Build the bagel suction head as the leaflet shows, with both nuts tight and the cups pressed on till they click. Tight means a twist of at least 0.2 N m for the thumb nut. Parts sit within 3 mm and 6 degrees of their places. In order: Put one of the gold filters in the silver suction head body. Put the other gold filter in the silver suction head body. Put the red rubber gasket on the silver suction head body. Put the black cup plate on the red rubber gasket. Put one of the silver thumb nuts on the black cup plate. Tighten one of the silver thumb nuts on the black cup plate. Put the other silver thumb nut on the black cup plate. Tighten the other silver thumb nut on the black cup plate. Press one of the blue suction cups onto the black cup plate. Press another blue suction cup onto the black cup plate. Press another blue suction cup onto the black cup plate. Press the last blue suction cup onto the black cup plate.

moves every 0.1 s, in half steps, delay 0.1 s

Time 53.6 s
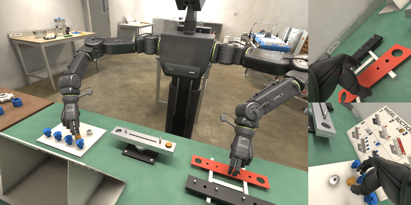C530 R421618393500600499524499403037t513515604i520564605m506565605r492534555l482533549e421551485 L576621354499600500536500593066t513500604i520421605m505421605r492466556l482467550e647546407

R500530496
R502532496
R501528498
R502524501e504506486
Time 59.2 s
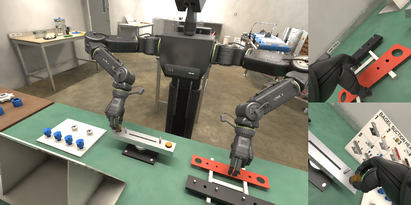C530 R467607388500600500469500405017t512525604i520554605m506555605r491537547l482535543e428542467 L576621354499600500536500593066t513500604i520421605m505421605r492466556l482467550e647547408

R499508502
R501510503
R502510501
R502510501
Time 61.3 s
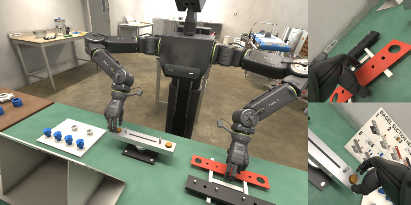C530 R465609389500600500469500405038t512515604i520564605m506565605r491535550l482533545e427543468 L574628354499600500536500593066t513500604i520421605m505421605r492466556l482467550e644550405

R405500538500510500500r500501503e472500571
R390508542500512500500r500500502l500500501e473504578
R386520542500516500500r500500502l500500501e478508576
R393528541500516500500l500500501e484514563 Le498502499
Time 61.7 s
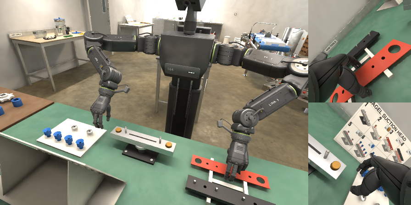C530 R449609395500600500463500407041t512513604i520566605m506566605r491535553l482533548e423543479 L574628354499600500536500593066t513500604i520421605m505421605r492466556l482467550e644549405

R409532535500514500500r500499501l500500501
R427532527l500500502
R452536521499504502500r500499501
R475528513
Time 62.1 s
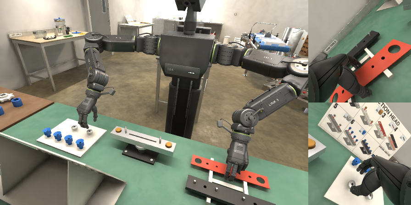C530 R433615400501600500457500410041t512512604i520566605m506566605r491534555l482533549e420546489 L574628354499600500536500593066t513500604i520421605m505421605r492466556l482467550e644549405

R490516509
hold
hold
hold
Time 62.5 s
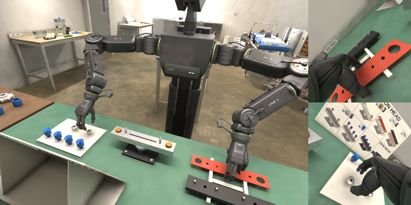C530 R430618401500600500456500410041t512512604i520566605m506566605r491534555l482533550e420548491 L574628354499600500536500593066t513500604i520421605m505421605r492466556l482467550e644549405

hold
hold
R503498499 L501498503
L503498503
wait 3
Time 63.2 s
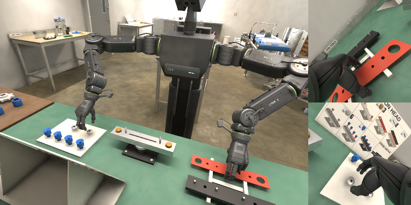C530 R431618401500600500456500410041t512512604i520566605m506566605r491534555l482533550e420548491 L575628354499600500536500593066t513500604i520421605m505421605r492466556l482467550e644549405

Lt500497500i500502500m500503500
Lt500491500i500508500m500508500
Lt500495500i500502500m500505500
Lt500494500i500502500r500500499l500500499
Lt500499500i500502500m500502500l500500499
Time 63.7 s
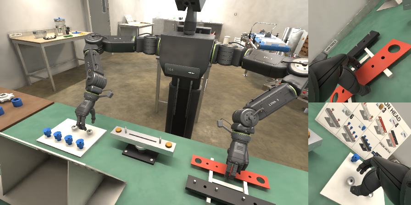C530 R431618401500600500456500410041t512512604i520566605m506566605r491534555l482533550e420548491 L575628354499600500536500593055t513493604i520426605m505427605r492466556l482467550e644549405

Lt500496500i500504500m500505500l500501500
Lt500496500i500504500m500505500l500500501
Li500504500m500500499r500500501
Li500501500m500501500
Lt500493500i500502500m500504500r500500498l500500498
Lm500504500l501500498
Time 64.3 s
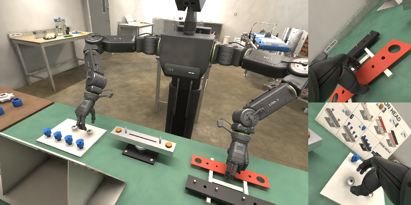C530 R431618401500600500456500410041t512512604i520566605m506566605r491534555l482533550e420548491 L575628354499600500536500593048t513491605i520430605m505430605r492466556l482467551e644549405

Lt500492499i500504499m500505499l501500498
Li500504500r500500498l501500498
Lr500500498
Lr500500498l500500498
hold
L499496502r500500498l500500498
L499488502
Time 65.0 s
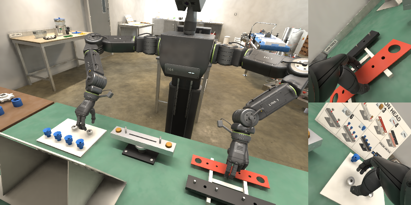C530 R431618401500600500456500410041t512512604i520566605m506566605r491534555l482533550e420548491 L575628354499600500536500593047t513490604i520431606m505431605r492466551l482467546e644549405

L499476502
L494458504
L487442505t501492500r500499499l500499499
L472428510
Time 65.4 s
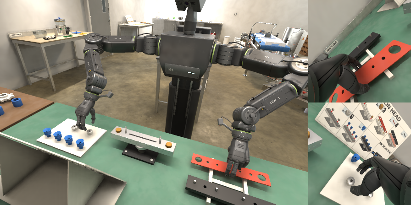C530 R431618401500600500456500410041t512512604i520566605m506566605r491534555l482533550e420548491 L574624355499600500535500593047t513490604i520431606m505431605r492467550l482467545e645548406

L456422516501500498500
L436424523e464466473
L416428527499500497500t500492499r500499499l500499500e447462462
L401436532499500497500e427462453
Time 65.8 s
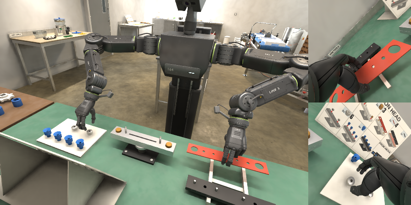C530 R431618401500600500456500410041t512512604i520566605m506566605r491534555l482533550e420548491 L567611357500600500536500593047t513490605i520431606m505431605r492466549l482466544e643544405

L392446538499502497500e412464451
L387456541499500497500e399468450
L384466542499500497500e391472455
Re501494494 L380474540499500497500e380476459
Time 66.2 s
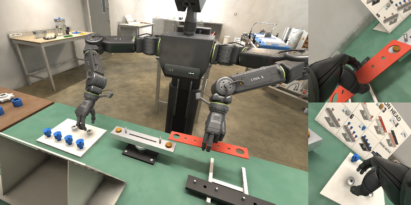C530 R431618401500600500456500410041t512512604i520566605m506566605r491534555l482533550e420548491 L546601363502600499536500593046t513490605i520431606m505431605r492465548l482465544e624536394

L379482539499502497500e373480467
L377486538499502497500e365468479
L379490537e362466491
L383494539499500497500e361462504
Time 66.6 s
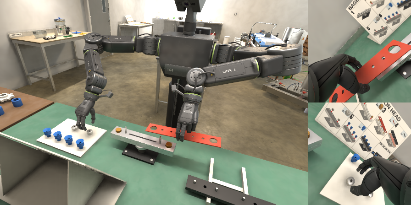C530 R431618401500600500456500410041t512512604i520566605m506566605r491534555l482533550e420547490 L527598369504600499536499593046t513489605i520431606m505431605r492465548l482465544e607532390

L388498539e369476511
L395506536e383494513
L407510530e400512514
L426514520e423518513
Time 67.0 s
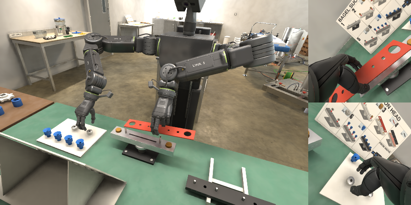C530 R430618401500600500456500410041t512512604i520566605m506566605r491534555l482533550e420547490 L506598375506600499536499593046t513489605i520431606m505431605r492465548l482465544e583527391

L444516515
L466516509
L482514507
L494508504
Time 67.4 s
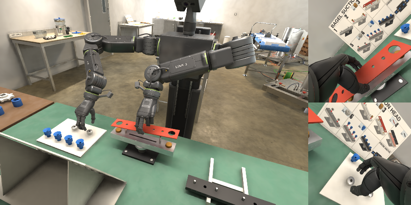C530 R430618401500600500456500410041t512512604i520566605m506566605r491534555l482533550e420547490 L494601378506600499536499593046t513489605i520431606m505431605r492465548l482465544e571530393

hold
L502500501
hold
hold
hold
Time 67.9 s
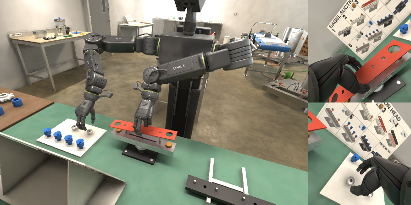C530 R430618401500600500456500410041t512512604i520566605m506566605r491534555l482533550e420547490 L492602379505600499536499593046t513489605i520431606m505431605r492465548l482465544e570531393

L504498502
L506498501
hold
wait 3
L502504501499502502500
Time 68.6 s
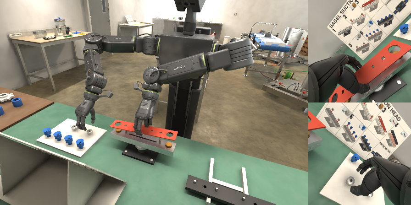C530 R430618401500600500456500410041t512512604i520566605m506566605r491534555l482533550e420547490 L493602379505600499536499593046t513489605i520431606m505431605r492465548l482465544e570531393

L503508499498502504500
L503508499
L503504499498500504500
L504502502
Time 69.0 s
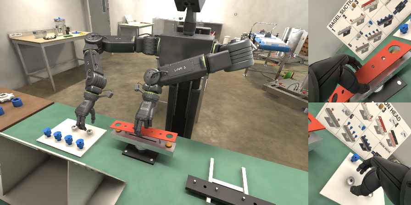C530 R430618401500600500456500410041t512512604i520566605m506566605r491534555l482533550e420547490 L493603378504600498537500593046t513489605i520431606m505431605r492465548l482465544e571532393

hold
L505500504
L505500504
L503502503
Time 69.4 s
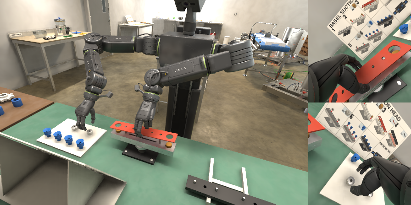C530 R430618401500600500456500410041t512512604i520566605m506566605r491534555l482533550e420547490 L493604378503600497537501593046t513489605i520431606m505431605r492465548l482465544e571532392

hold
hold
L500500500
hold
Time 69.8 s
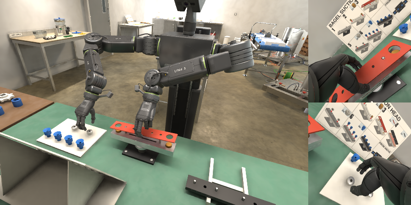C530 R430618401500600500456500410041t512512604i520566605m506566605r491534555l482533550e420547490 L493604379503600497537501593046t513489605i520431606m505431605r492465548l482465544e571533392

L503502499
L505502498502500501500
L507502499501500503500
hold
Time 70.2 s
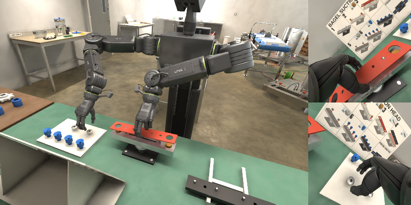C530 R430618401500600500456500410041t512512604i520566605m506566605r491534555l482533550e420547490 L493605378503600498537501593046t513489605i520431606m505431605r492465548l482465544e571533392

L505500504500500504500
L503500503
L500502504502500505500
L499502502
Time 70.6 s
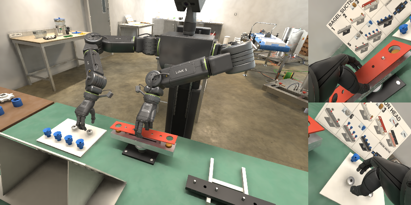C530 R430618401500600500456500410041t512512604i520566605m506566605r491534555l482533550e420547490 L493605378501600498537501593046t513489605i520431606m505431605r492465548l482465544e572533392

L500502500503500503500
L501500498501500503500
L503500499500500504500
L504500500
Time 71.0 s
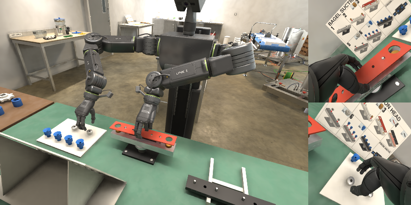C530 R430618401500600500456500410041t512512604i520566605m506566605r491534555l482533550e420547490 L493606378499600500537501593046t513490604i520431606m505431605r492465548l482465544e573534392

L506500502501500503500
L504502502
hold
L502502501
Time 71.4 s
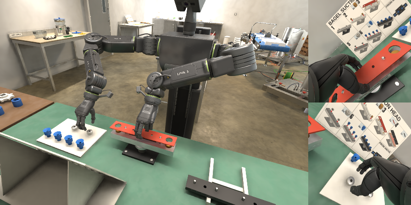C530 R430618401500600500456500410041t512512604i520566605m506566605r491534555l482533550e420547490 L493606378497600500537501593046t513490604i520431606m505431605r492465548l482465544e574535391

hold
hold
hold
hold
L504500502
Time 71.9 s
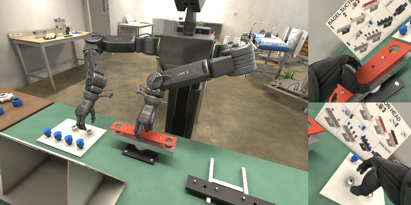C530 R430618401500600500456500410041t512512604i520566605m506566605r491534555l482533550e420547490 L493607378497600500537501593046t513490604i520431606m505431605r492465548l482465544e573535391

L504502502501500503500
L504506502
L504510502
L504510502
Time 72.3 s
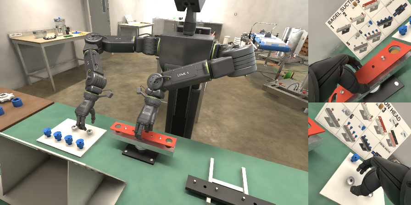C530 R430618401500600500456500410041t512512604i520566605m506566605r491534555l482533550e420547490 L493608378496600500537501593046t513490604i520431606m505431605r492465548l482465544e574536391

L504510502
L504510502
L503512503
L503512503
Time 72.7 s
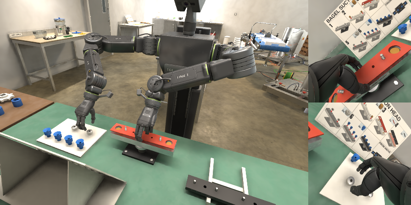C530 R430618401500600500456500410041t512512604i520566605m506566605r491534555l482533550e420547490 L493610378496600501537501593046t513490604i520431606m505431605r492465548l482465544e574537391

L501510503e493502501
L502510501
L504508502
L504506502
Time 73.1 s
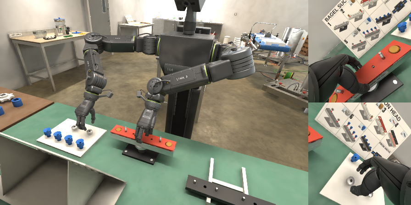C530 R430618401500600500456500410041t512512604i520566605m506566605r491534555l482533550e420547490 L493612378496600501537501593046t513490604i520431606m505431605r492465548l482465544e573538391

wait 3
Lt500496500i499502500m500502500
L502498501t500501500i500501500m500501500
L502496501i500499500m500499500
Lt500501500i500498500m500498500
L504494502t500502500i500497500m500497500
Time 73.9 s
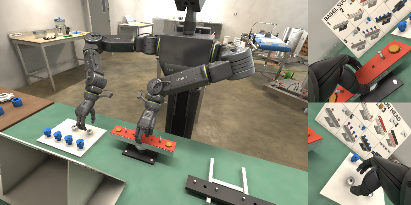C530 R430618401500600500456500410041t512512604i520566605m506566605r491534555l482533550e420547490 L493613378496600501537501593048t513491605i520430606m505430605r492465548l482465544e573538391

L504492502t500503500i500497500m500497500
L504482500t500508500i500492500m500492500r500501502l500501502
L508470497i500494500m500494500r500501504l500501503
L521456487m500496500r500501503l500500503
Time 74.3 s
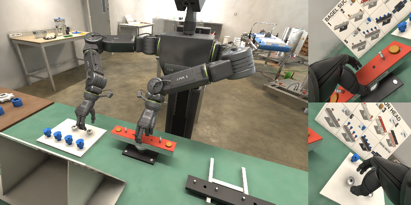C530 R430618401500600500456500410041t512512604i520566605m506566605r491534555l482533550e420547490 L493611378496600501537501593057t513495605i520425606m505426605r492465549l482466545e573538391

L539448475l500500502
L564452458r500500502e566468494
L582460442l500500501e581472494
L596476433r500500503l501501502e592482494
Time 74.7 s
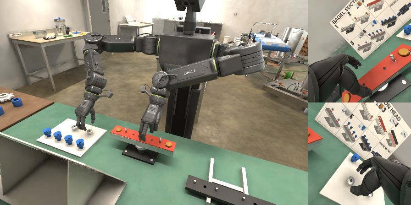C530 R430618401500600500456500410041t512512604i520566605m506566605r491534555l482533550e420547490 L501602373496600500537501593066t513500605i520422606m505422605r492466553l482466548e585531390

L605488428499498497500
L606500426
L605506423
L602512424499500497500e580510506
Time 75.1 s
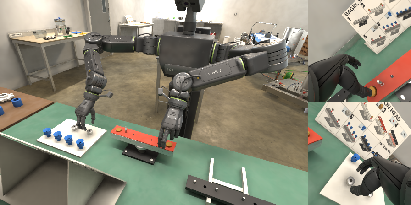C530 R431618401500600500456500410041t512512604i520566605m506566605r491534555l482533550e420547490 L516600362497600500536501593066t513500605i520422606m505422605r492466555l482467550e598530389

L603516427e574510510
L604524431499500497500e567514511
L603530433e562522512
L603534433499498497500e556524511
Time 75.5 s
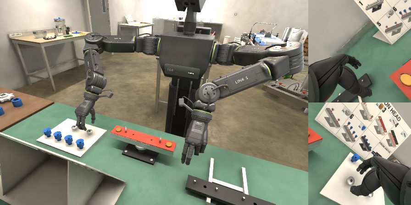C530 R431618401500600500456500410041t512512604i520566605m506566605r491534555l482533550e420547490 L535603348498600500536501593066t513500605i520422606m505422605r492466555l482467550e613533391

L601538432e552536511
L598542435e545542511
L590544438e535542509
L573544453
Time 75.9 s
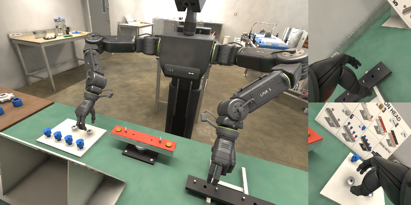C530 R431618401500600500456500410041t512512604i520566605m506566605r491534555l482533550e420548491 L555611334499600500536500593066t513500605i520422606m505422605r492466555l482467550e624540394

L556542465
L534534482
L519524491
L508514497
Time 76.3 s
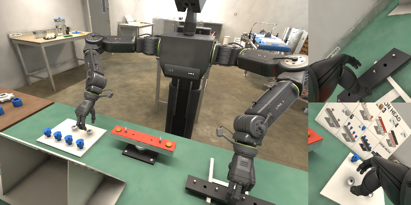C530 R431618401500600500456500410041t512512604i520566605m506566605r491534555l482533550e420547491 L563618329499600500536500593066t513500605i520422606m505422605r492466555l482467550e626544394

hold
L501500503
hold
L501498503501500498500
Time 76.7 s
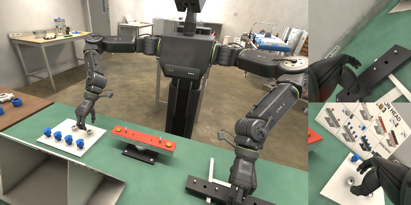C530 R431618401500600500456500410041t512512604i520566605m506566605r491534555l482533550e420547491 L564620328499600500536501593066t513500605i520422606m505422605r492466555l482467550e626545394

hold
hold
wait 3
L498498504
hold
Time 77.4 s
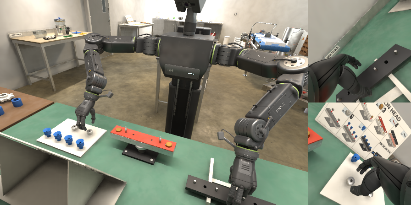C530 R431618401500600500456500410041t512512604i520566605m506566605r491534555l482533550e420547491 L564620328500600500536500593066t513500605i520422606m505422605r492466555l482467550e626544394

hold
hold
L503512503
L506524507499500502500
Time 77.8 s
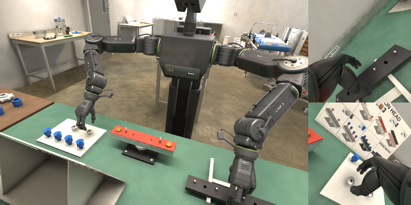C530 R431618401500600500456500410041t512512604i520566605m506566605r491534555l482533550e420547491 L564620328500600500536500593066t513500605i520422606m505422605r492466555l482467550e626544394

L507532505
L505532504
L502520501
L501510503
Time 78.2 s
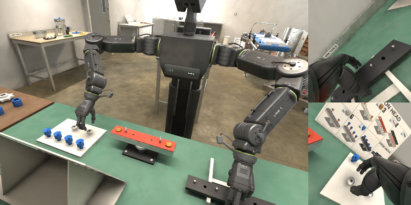C530 R431618401500600500456500410041t512512604i520566605m506566605r491534555l482533550e420547491 L565626329499600500536500593066t513500605i520422606m505422605r492466555l482467550e626547394

hold
hold
hold
Lt500495500i500504500m500506500
Lt500489500i500510500m500511500
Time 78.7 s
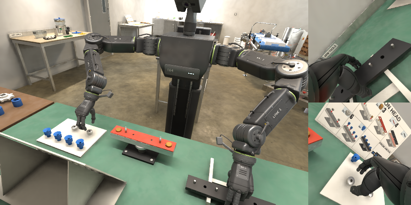C530 R431618401500600500456500410041t512512604i520566605m506566605r491534555l482533550e420547491 L565626329499600500536500593065t513500605i520422606m505422605r492466555l482467550e626548394

Lt500488500i500510500m500512500
Lt500490500i500510500m500505500
Lt500497500i500499500
Lt501485498i499504499m500507498r500500498l500500499
Lt502474495i499510499m500513497l500500498
Lt502472493i499512498m499514496r500500497
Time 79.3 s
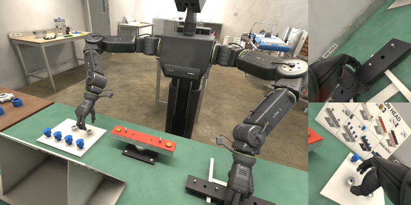C530 R431618401500600500456500410041t512512604i520566605m506566605r491534555l482533550e420547491 L565626329499600500536500593046t513489605i520431605m505431605r492466554l482467549e626548394

Lt502470492i499516497m499518495l501500498
L501498503r500500498l501500498
Lr500500498
Lt501470492r500500498l500500498
L502498501
Li499515498r499500498l500500498
hold
L501498503
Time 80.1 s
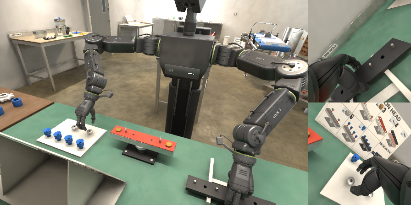C530 R431618401500600500456500410041t512512604i520566605m506566605r491534555l482533550e420547491 L565626329499600500536500593044t513489605i520432605m505432605r492467549l482467544e626548394

L500492504
L502482505
L497468507r500499499l500499499
L488454512
L473442521e497470501
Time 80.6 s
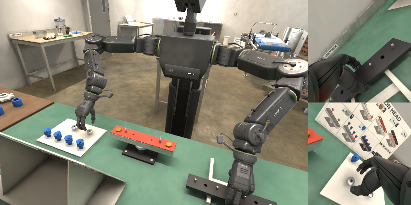C530 R431618401500600500456500410041t512512604i520566605m506566605r491534555l482533550e420547491 L565624329499600500535501593044t513489605i520432605m505432605r492466548l482467544e627547394

L457434534e492464499
L438434547e483466495
L422438560r500499500l500499500e472468490
L411444566e458472486
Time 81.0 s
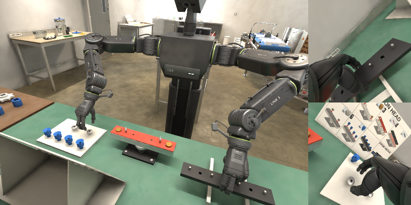C530 R431618401500600500456500410041t512512604i520566605m506566605r491534555l482533550e420547491 L558614334499600499535501593044t513489605i520432605m505432605r492466548l482466543e626541394

L404446567e448472484
L403452569e437474484
L402456571r500499499e431474483
L403464574e424478485
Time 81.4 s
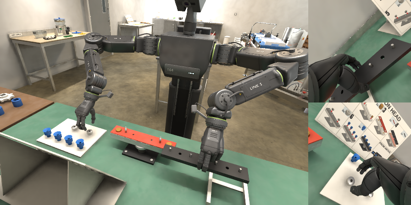C530 R431618401500600500456500410041t512512604i520566605m506566605r491534555l482533550e420547490 L541604345499600499535501594044t513489605i520432605m505432605r492465548l482465543e618536392

L402468576e419480487
L403476574e413484491
L403478574e409486494
L404482572e405490498
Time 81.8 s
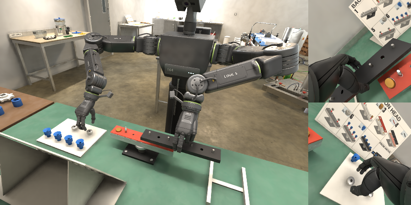C530 R431618401500600500456500410041t512512604i520566605m506566605r491534555l482533550e420547490 L523599358500600499535501594044t513489605i520432605m505432605r492464547l482465543e604532389

L403486569e402494501
L407492565e404500506
L416496560e411504510
L432504551e424508511
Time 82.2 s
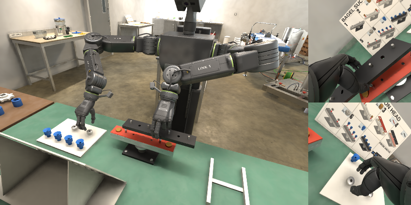C530 R430618401500600500456500410041t512512604i520566605m506566605r491534555l482533550e420547490 L505597370500600500535500594044t513489605i520432605m505432605r492464547l482465543e587530389

L448514541
L467518527
L484518517
L494512508
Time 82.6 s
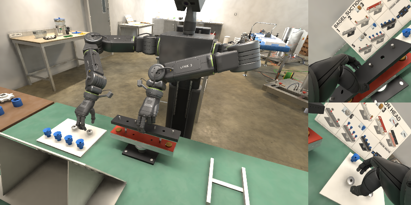C530 R430618401500600500456500410041t512512604i520566605m506566605r491534555l482533550e420547490 L494599378500600500535500593044t513489605i520432605m505432605r492464547l482465543e576532391

L500506504
hold
hold
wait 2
L504496500
